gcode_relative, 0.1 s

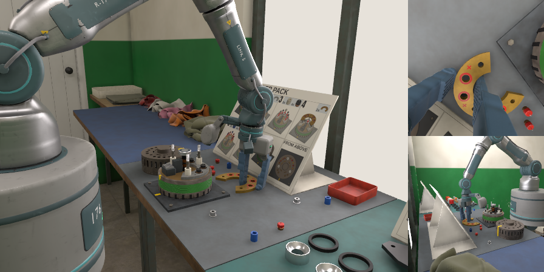R 540 216 15, -6 5 -100, -82 57 8, 36. Camera 328 -632 399, 10 96 -27, 99 -11 0

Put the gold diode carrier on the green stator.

G91 G1 X-0.8 Y0.0 Z4.7 A0.0 B0.0 C0.0 S26.9
